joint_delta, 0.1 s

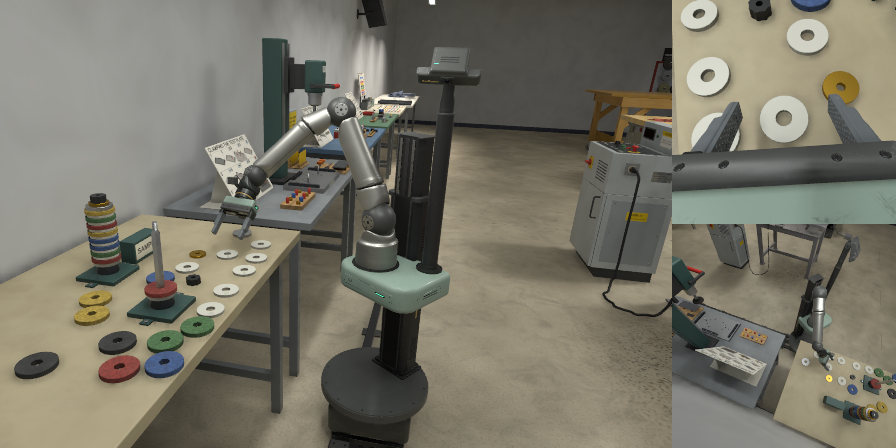R joints 88 23 47 118 48 38 72, 471 -253 75, 67 30 -68, 42 -91 0, 88. Torso joints 351. Base. Camera 1170 996 601, -65 -69 -33, -74 67 3

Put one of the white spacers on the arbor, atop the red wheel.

R518506503517503496476500 B500500500
